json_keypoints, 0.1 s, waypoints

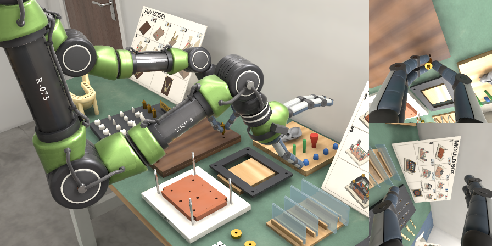R 586 -335 261, 86 -18 -48, 49 -1 87, 126, tips 0 -75 146, 12 74 147, -12 74 147. L 670 82 69, 0 0 -100, 86 -51 0, 4, tips 0 11 145, 12 -11 147, -12 -10 146. Base. Camera -93 -938 809, 45 74 -49, 82 -57 -10
{"right": {"points": [483.4, -313.7, 318.9, 550.7, -334.3, 197.3, 622.1, -335.3, 324.8], "thumb": [0.0, -74.9, 145.6], "index": [11.5, 73.7, 146.7], "middle": [-11.5, 73.7, 146.7]}, "left": {"points": [671.0, 82.0, 188.7, 680.7, 75.8, 68.7, 660.1, 88.0, 68.8], "thumb": [0.0, 10.7, 145.0], "index": [11.5, -10.6, 146.5], "middle": [-11.5, -10.1, 146.2]}, "base": [0.0, 0.0, 0.000]}

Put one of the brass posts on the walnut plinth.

{"right": {"points": [483.6, -314.3, 319.7, 550.4, -333.8, 197.7, 622.5, -335.2, 324.7], "thumb": [0.0, -74.8, 145.6], "index": [11.5, 73.6, 146.8], "middle": [-11.5, 73.6, 146.8]}, "left": {"points": [670.8, 82.7, 189.5, 679.2, 77.8, 69.5, 662.1, 88.1, 69.6], "thumb": [0.0, 8.4, 144.5], "index": [11.5, -7.0, 144.5], "middle": [-11.5, -8.0, 145.4]}, "base": [0.2, -0.1, 0.000]}
